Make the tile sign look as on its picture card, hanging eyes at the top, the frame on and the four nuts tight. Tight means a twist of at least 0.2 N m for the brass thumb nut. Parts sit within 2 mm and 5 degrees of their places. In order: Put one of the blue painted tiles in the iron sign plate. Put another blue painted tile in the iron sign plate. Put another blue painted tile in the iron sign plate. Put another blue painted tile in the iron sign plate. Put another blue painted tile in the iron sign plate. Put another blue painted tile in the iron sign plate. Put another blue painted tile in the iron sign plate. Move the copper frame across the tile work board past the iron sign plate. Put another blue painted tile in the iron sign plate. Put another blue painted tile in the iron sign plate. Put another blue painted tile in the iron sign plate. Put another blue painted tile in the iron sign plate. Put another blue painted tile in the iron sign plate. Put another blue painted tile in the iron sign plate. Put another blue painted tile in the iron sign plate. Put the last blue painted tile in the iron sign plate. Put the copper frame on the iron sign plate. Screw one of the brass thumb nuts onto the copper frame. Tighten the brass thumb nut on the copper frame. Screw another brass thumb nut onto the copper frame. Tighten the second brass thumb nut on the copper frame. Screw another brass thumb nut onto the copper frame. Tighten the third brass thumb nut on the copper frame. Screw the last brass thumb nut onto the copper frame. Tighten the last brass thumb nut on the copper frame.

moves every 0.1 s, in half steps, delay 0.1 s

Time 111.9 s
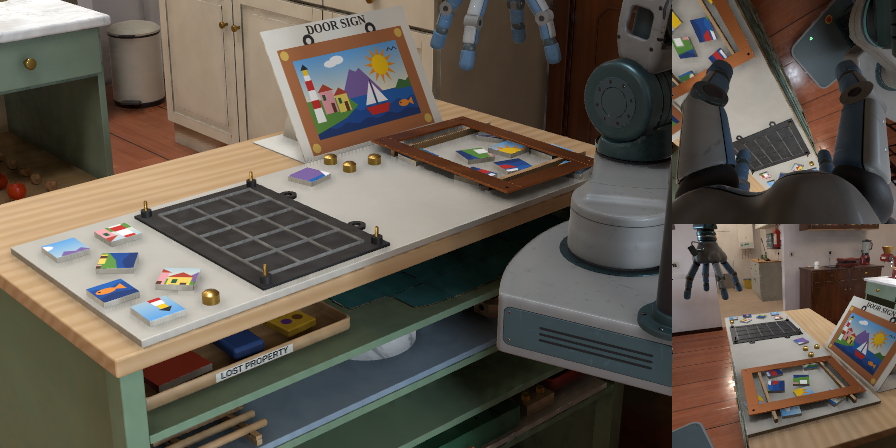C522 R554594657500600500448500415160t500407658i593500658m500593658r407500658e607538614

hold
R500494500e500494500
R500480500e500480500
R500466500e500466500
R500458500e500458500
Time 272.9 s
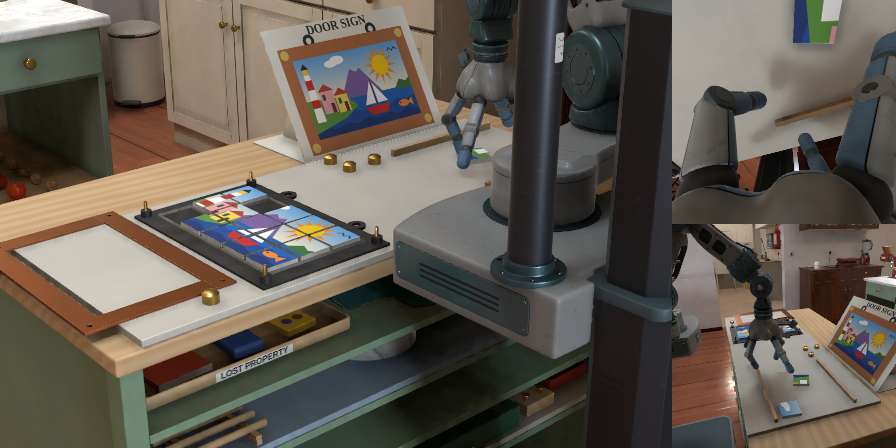C522 R562651710500600500589500454068t500456657i624500638m500544657r376500638e580537659

R595500595501546498500e535534551
R591500594503544499500
R588500591503544499500
R577504580503538499500
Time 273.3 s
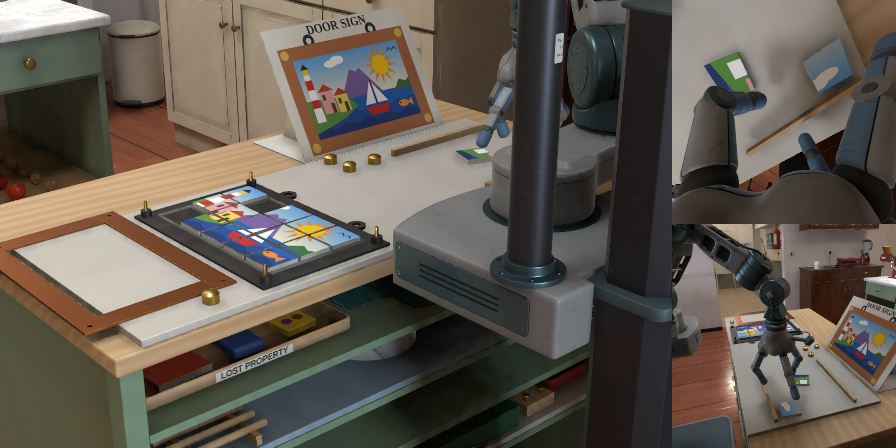C522 R582651729500600499569500427068t500456657i624500638m500544657r376500638e588544669

R564514565503532499500
R546522547503522499500
R529526529501514498500
R513522516501508498500
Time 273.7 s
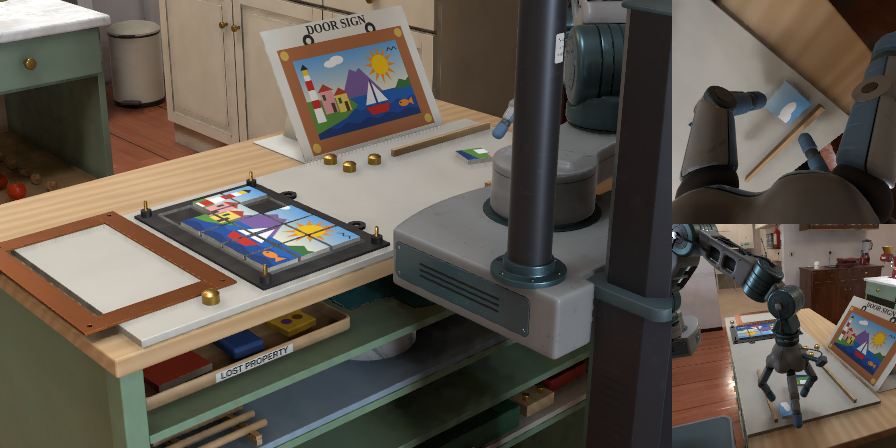C522 R594654742500600500552500415068t500456657i624500638m500544657r376500638e592552679

R504510506
hold
hold
hold
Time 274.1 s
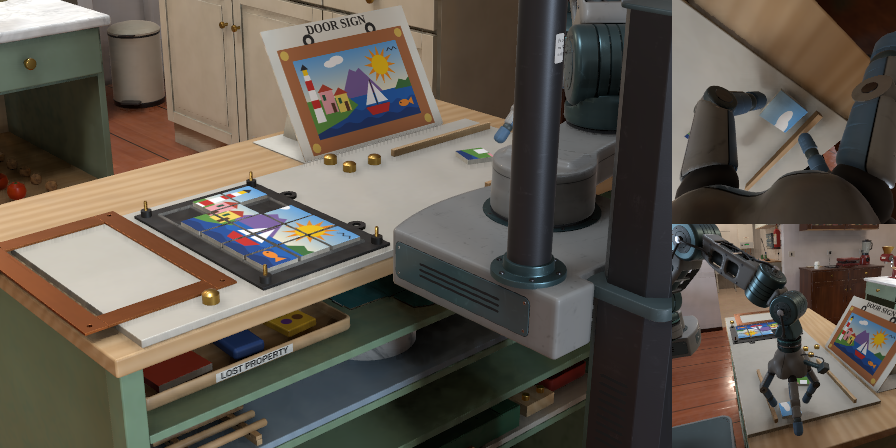C522 R596656743500600500550500413068t500456657i624500638m500544657r376500638e593554682

R498520499t500506500m500494500
R496538498t500501500m500498500
R496540498t500505499i499500501m500492498r503500503
R498536499t500505500i500500499m500497501r499500500
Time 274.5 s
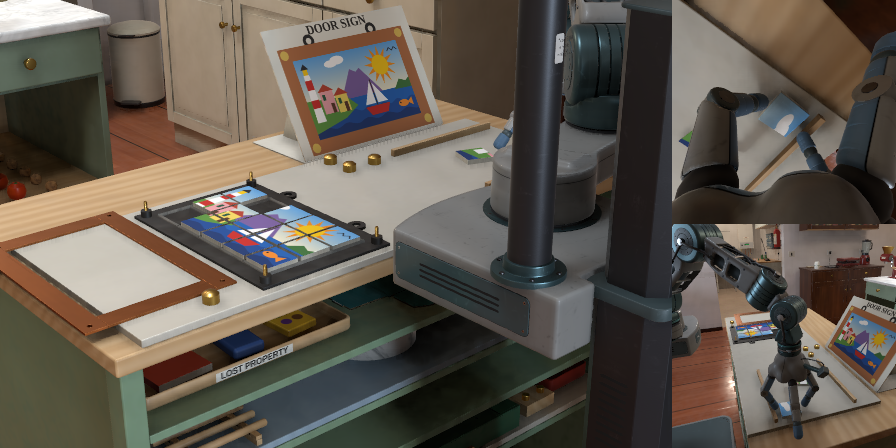C522 R595660743501600500550499414060t500459657i624500638m500538656r376500638e593555683

R503520497t500504500i500500499m500502501
Rt500504500i501500499m500504502
R503514497499502502500t500505500m500505502
R503514497t500503499m500500501r501500501
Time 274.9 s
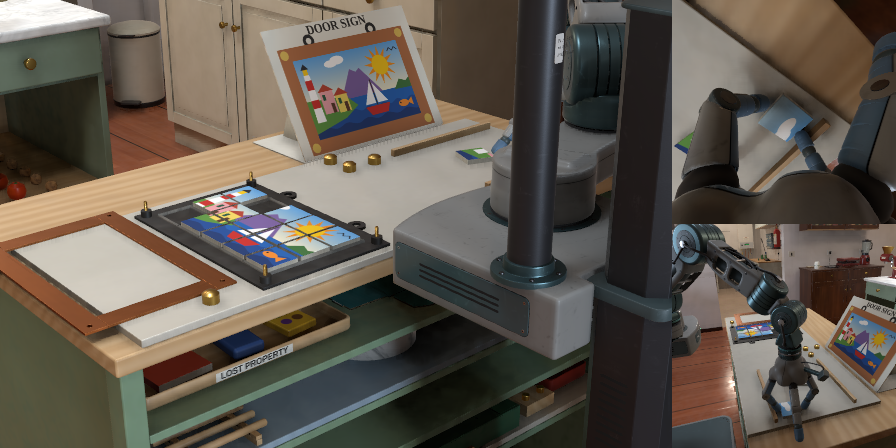C522 R595662743501600500550500414054t500462657i624500638m500535655r376500638e592556684

Rt500504499i496500504m500496500r503500503
R503512497i493500506r505500504
R504508495t500504499m500495500r506500505
R504504495t500505499i493500505m500494499r507500506
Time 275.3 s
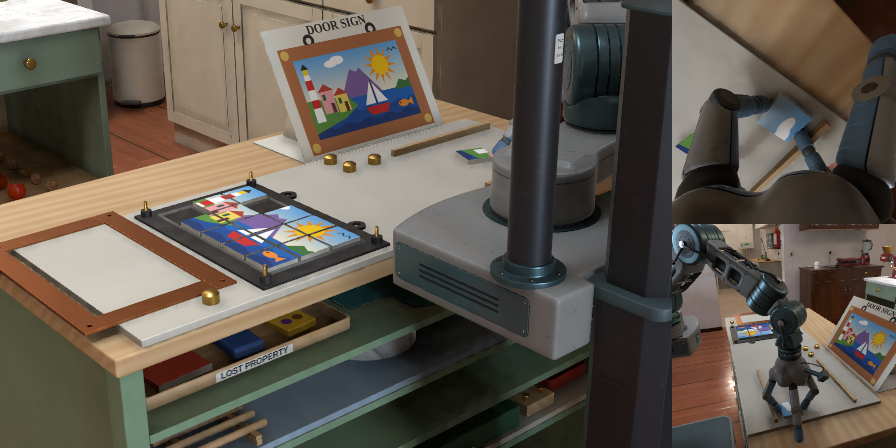C522 R595663743500600501550501413052t500464657i620500642m500534656r379500641e593557684

R503502497i493500505r507500505
R502494496t500506499i493500505r507500505
R502480496i493500505r507500505
R501476498i493500505m500494499r507500505
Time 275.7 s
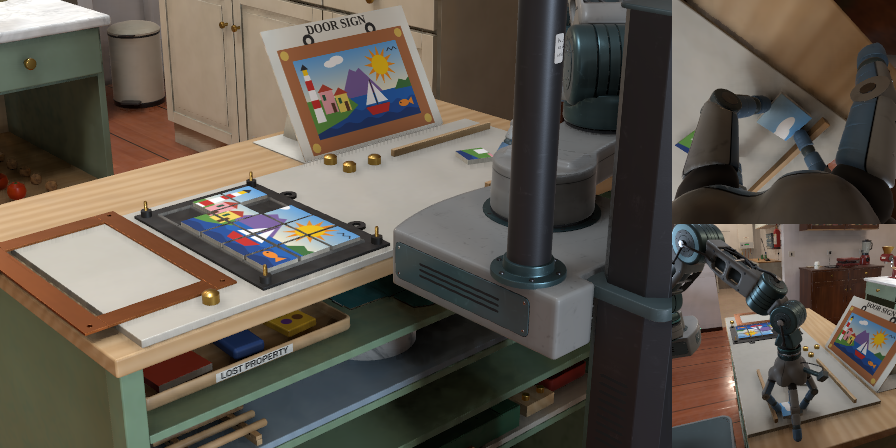C522 R595662743500600500550500413050t500464657i612500647m500534656r387500647e593556683

Rt500506498i493500504m500493498r507500505
R499496502i493500504m500492498r507500504
Rt500505499i493500504r504500502
Ri492500504m500491497
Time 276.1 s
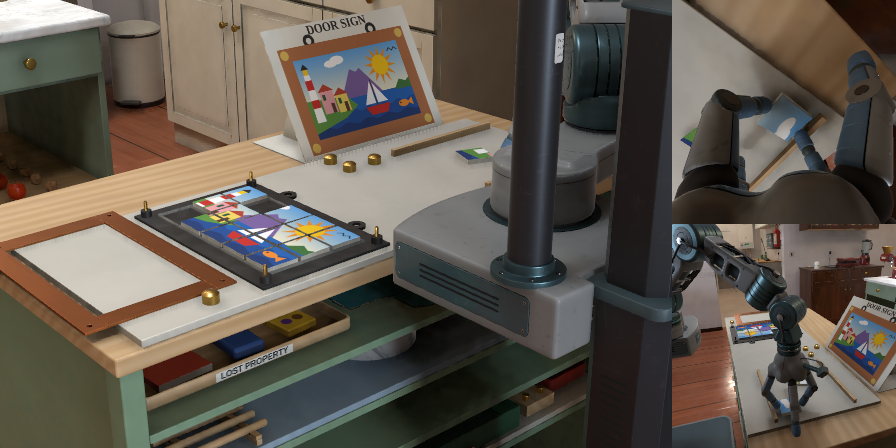C522 R595659743500600500550500413047t500467656i604500652m500533656r395500653e593555682

Rt500503500m500495499r503500502
Rt500497502i503500498m500506503r498500499
R498496499i519500488m500507503r483500488e505504493
R492478494500496500500i520500487
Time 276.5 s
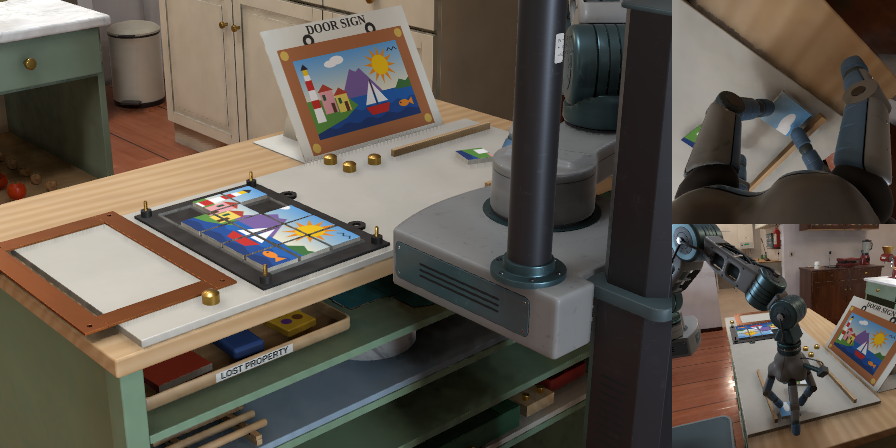C522 R595659743500600500550500413041t500469657i601500654m500529656r396500653e593555682

R479462487500492500500i516500489
R457460478499484502500i510500493r491500492
R438470468499476502500i506500495r494500495
R416484457499468502500i505500496
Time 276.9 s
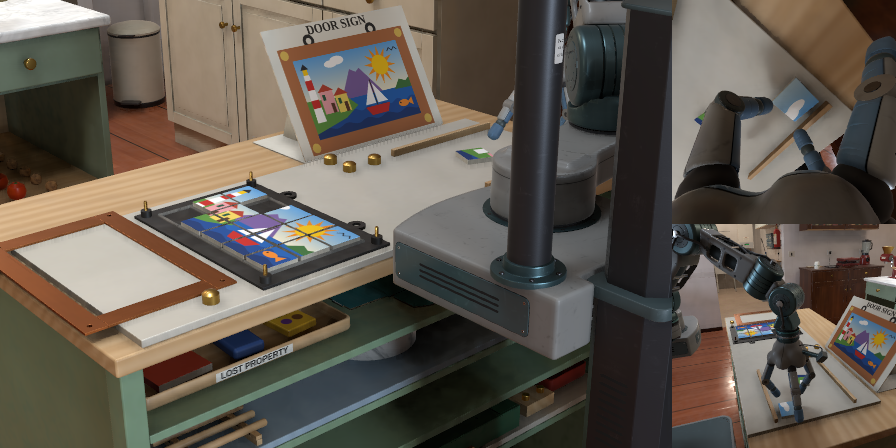C522 R589652739499600500557500418047t500467658i621500641m500533657r379500640e591551678

R400494450497464503500
R385500444497460503500
R380500440496456505500
R381500438498454506500e457486474
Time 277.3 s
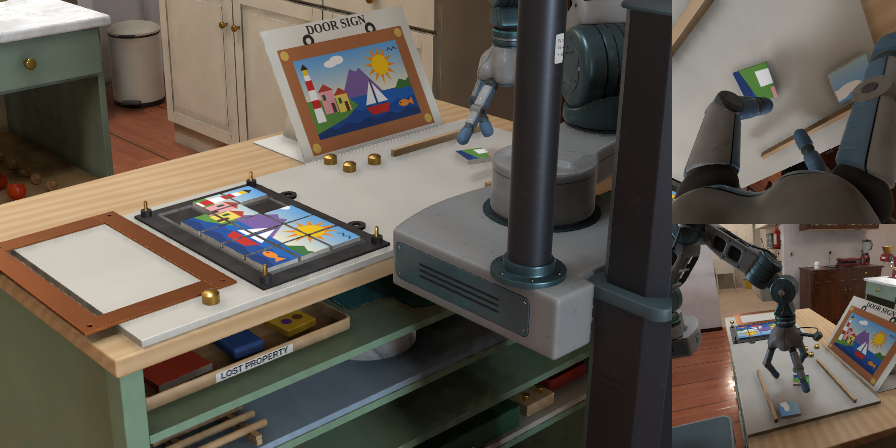C522 R567651729498600499577501436047t500467658i624500638m500533657r376500638e583545673

R383500439498456506500e459490474
R383500439498456506500
R379500437498456506500
R379500437500456504500
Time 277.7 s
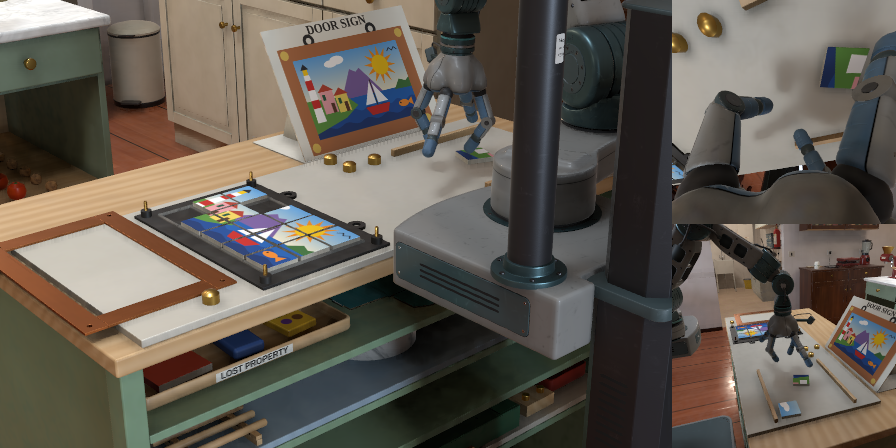C522 R542651716495600496593503464047t500467658i624500638m500533657r376500638e573542668

R381498438500456504500
R381498438500456506500
R380500440500456506500e442506489
R380502440500456506500e441512491
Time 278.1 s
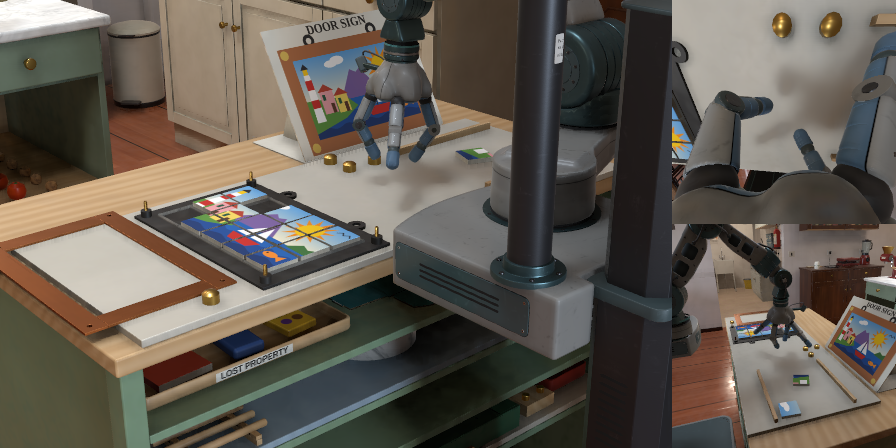C522 R517651703493600495600506495047t500467658i624500638m500533657r376500638e560541664

R380502440500456506500e437512491
R381502438500456506500e436510488
R379500437501456507500e432514487
R384500439501458507500
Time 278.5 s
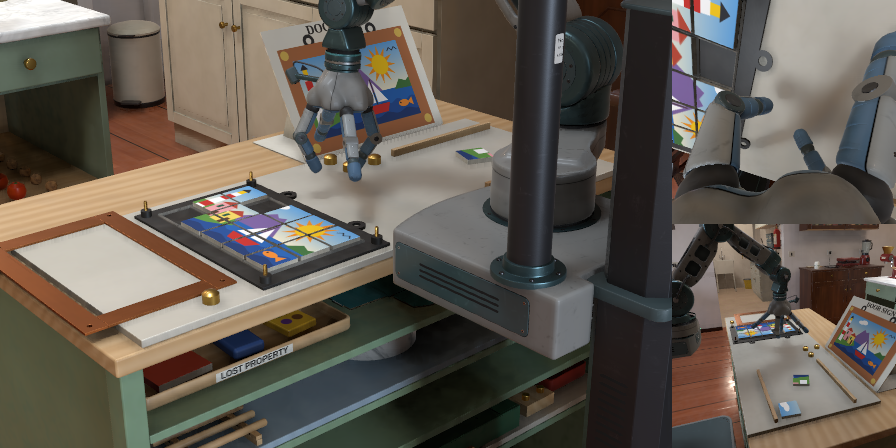C522 R492651690492599492596510527047t500467658i624500638m500533657r376500638e547544662

R395500446501462507500
R413500453501468507500
R431502463501476507500
R454512475500484504500
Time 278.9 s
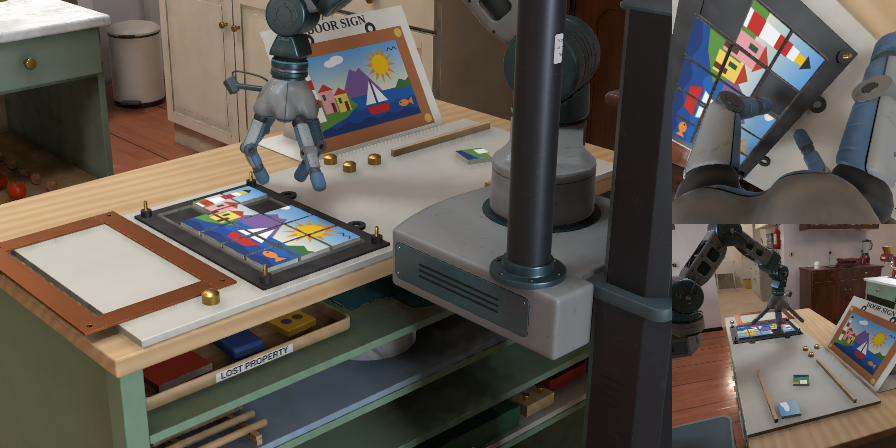C522 R471651679490599491585514551047t500467658i624500638m500533657r376500638e533547660

R473522487501490503500
R489524495
R498516499
hold
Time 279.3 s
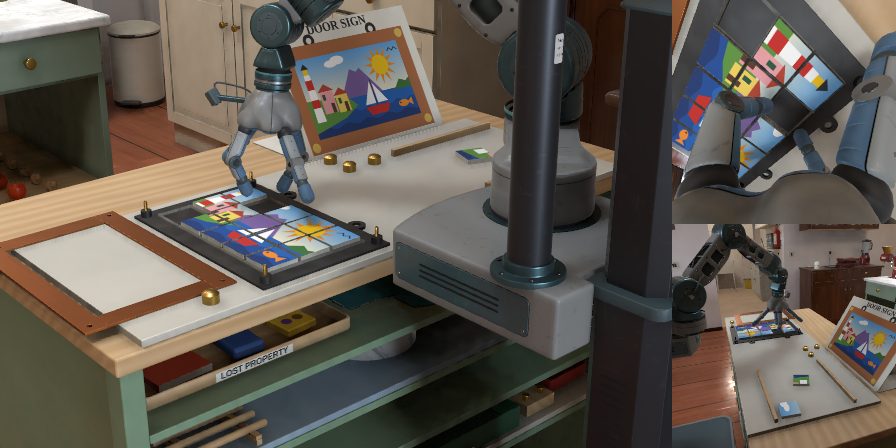C522 R466655676489599491581514557047t500467658i624500638m500533657r376500638e527549659

hold
R500500500
hold
Rt500499500m500501500
R506488502501502498500t500489500m500511500
R515472506505504493500
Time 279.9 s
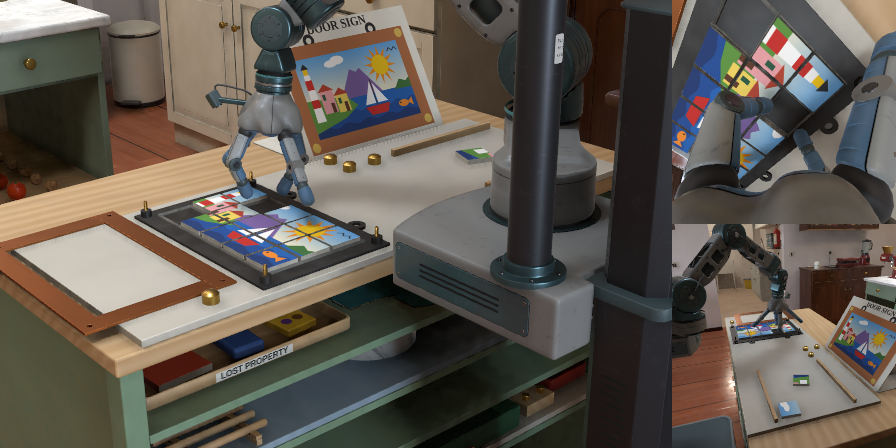C522 R466656676489599491581515557047t500467658i624500638m500533657r376500638e527550660

R531470515506510490500m500508500
R548482524507518488500
R573496537507528488500m500501500e538490498
R593500547507534488500
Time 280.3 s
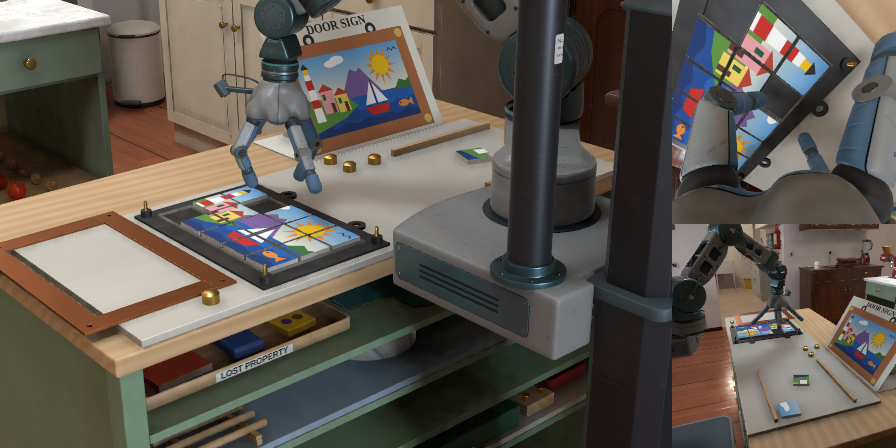C522 R472651679494600495586508551068t500456658i624500638m500543657r376500638e531546658

R609498556506540492500
R614500560502542494500
R617500563501544498500
R620500565501544498500
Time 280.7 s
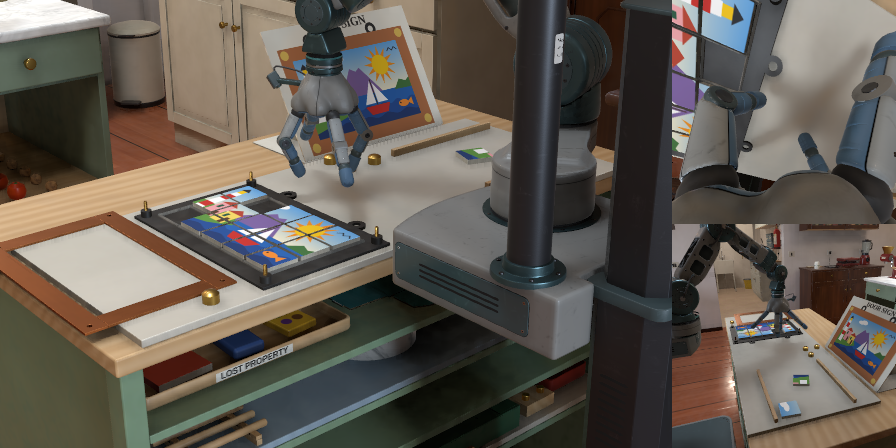C522 R494651690499600500597501525068t500456658i624500638m500544657r376500638e543543659

R621498563501544498500
R619498562500544500500e569498516
R617500561500544500500e567502515
R619502562500544500500e561504519
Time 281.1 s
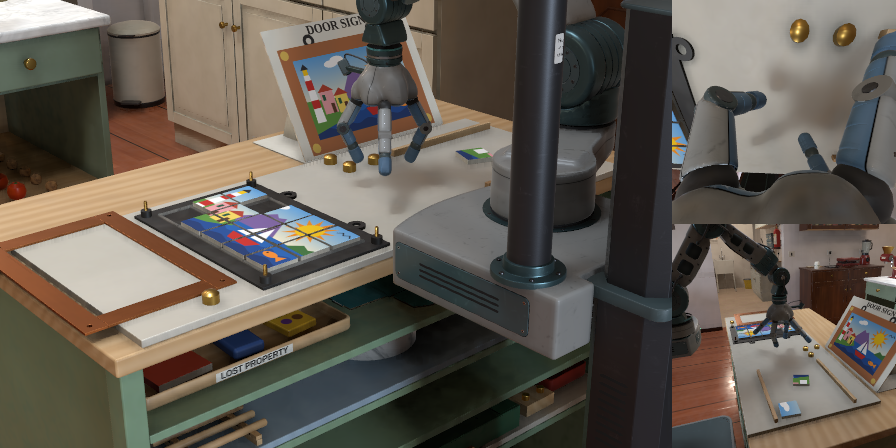C522 R519651704499600500600501493068t500456658i624500638m500544657r376500638e558541662

R619502562501544498500e560508518
R621500563501544498500e559510520
R623500564500544500500
R620500565500544500500
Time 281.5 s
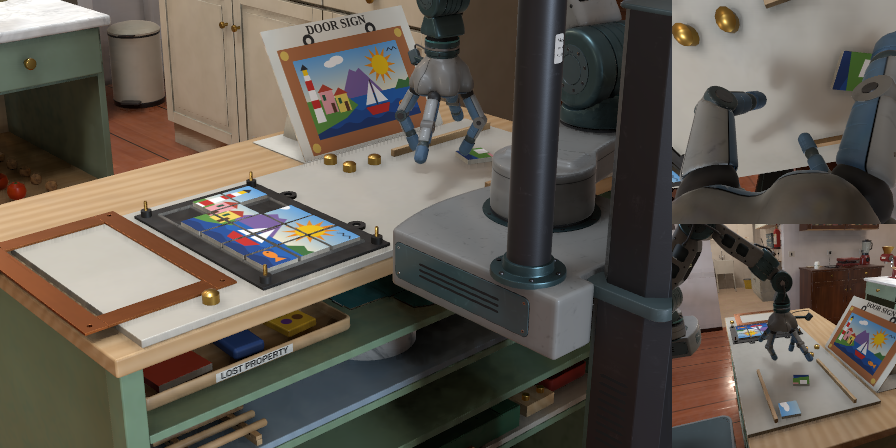C522 R544651717500600500592500462068t500456658i624500638m500544657r376500638e571542666

R618500564500544500500
R619500562501546498500
R618500560501544498500
R613502557501540498500
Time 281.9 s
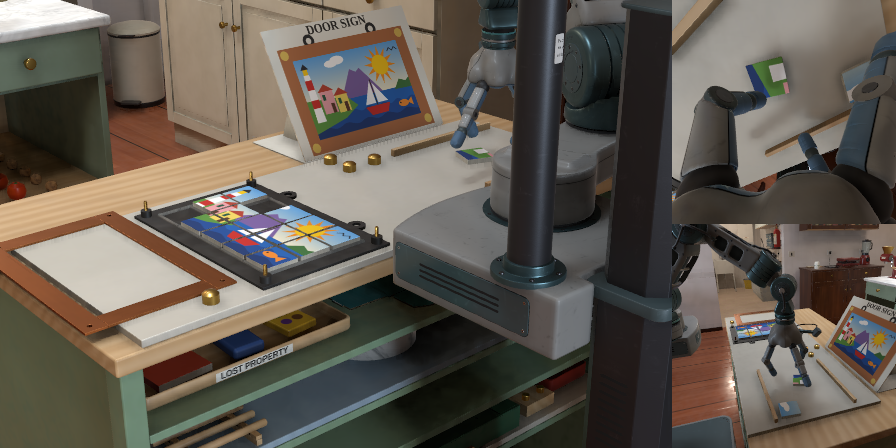C522 R569651730500600500575500434068t500456658i624500638m500544657r376500638e582545672

R598506551503536499500
R580514542502530501500e539532525
R558522528500522500500
R538526518501514498500
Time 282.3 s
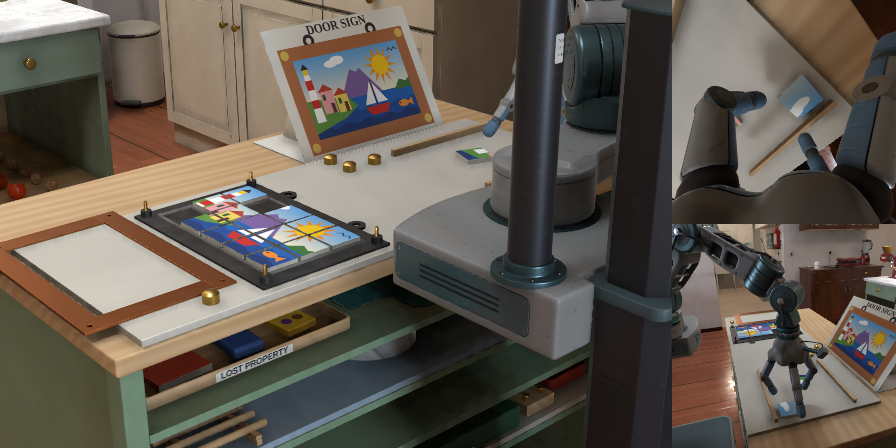C522 R590652740499600500555500417068t500456658i624500638m500544657r376500638e591551679

R517522511
hold
hold
hold
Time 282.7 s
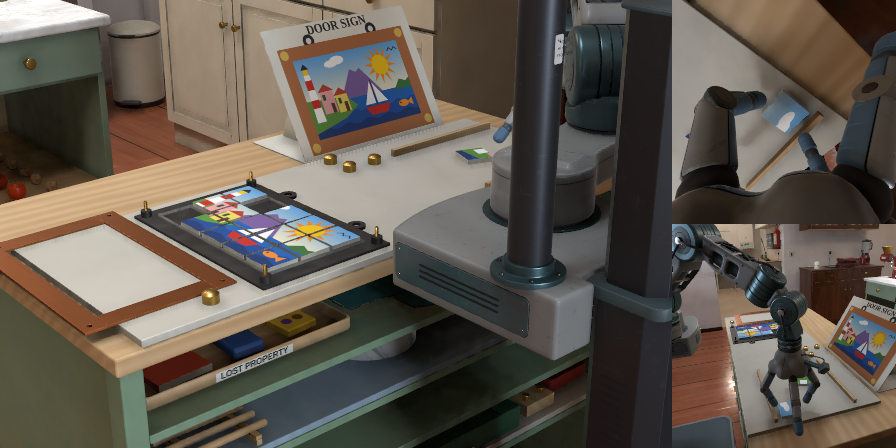C522 R595657743500600500550500413068t500456658i624500638m500544657r376500638e593555682

hold
R502520496500502500500t500506500m500495500
R500538494
R500540496t500506500m500495500
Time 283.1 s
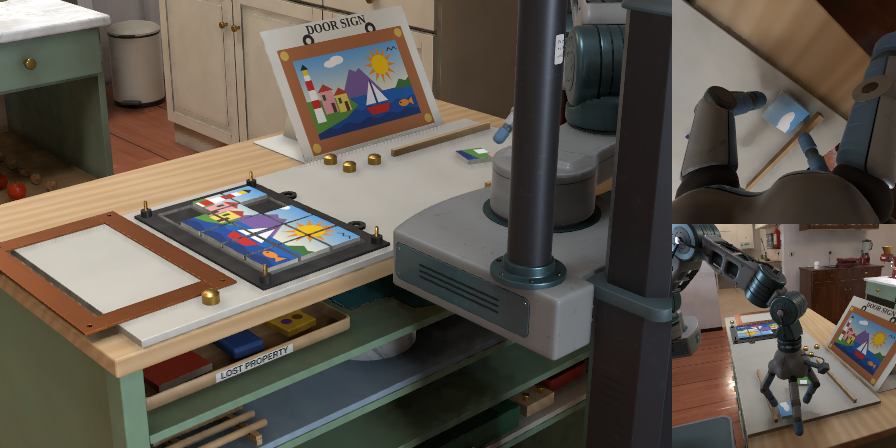C522 R595658743500600500550500413067t500457658i624500638m500543657r376500638e593555682

R498538499t500506500m500497501
Rm500499502
R494534504m500501503
hold
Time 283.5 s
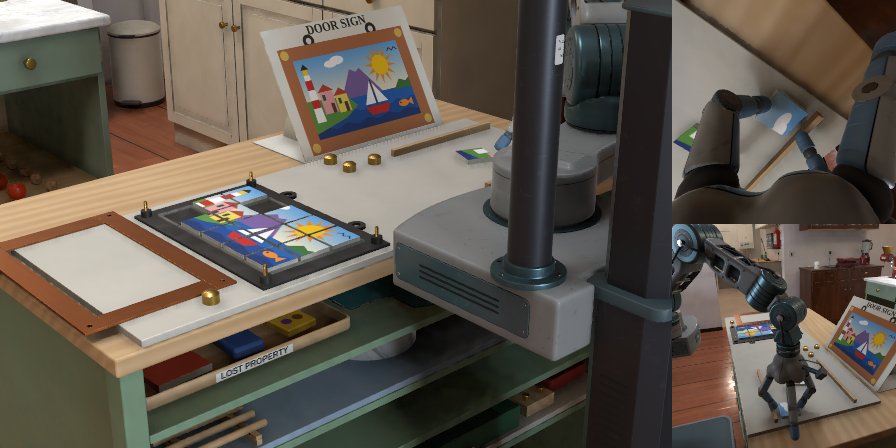C522 R596660741502600498549497413052t500465658i624500638m500537654r376500638e592556683

hold
Rm500496504
Rt500503499i499500501m500502503r501500501
Rt500502499m500503503
Rt500496500m500506503
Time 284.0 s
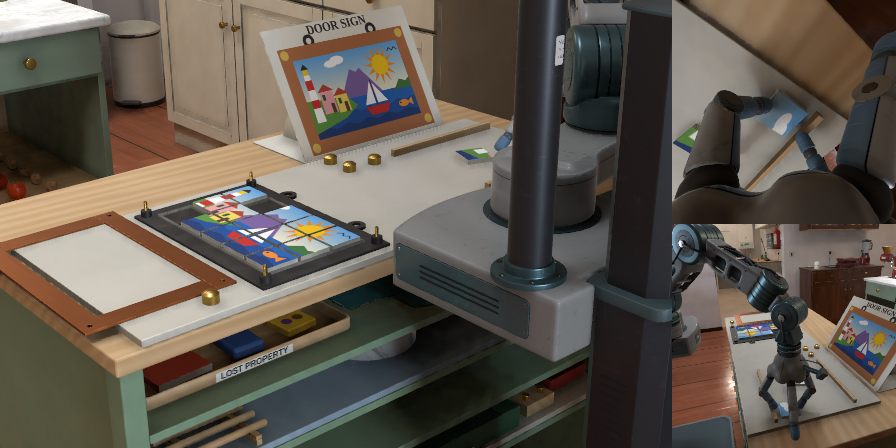C522 R596660742502600497549496413051t500467657i624500638m500537654r376500638e592556684

Rt500488501i500500499m500508504r500500499
Rt500486500i501500499m500509504
Rt500490500m500510505r499500499
Rm500511506
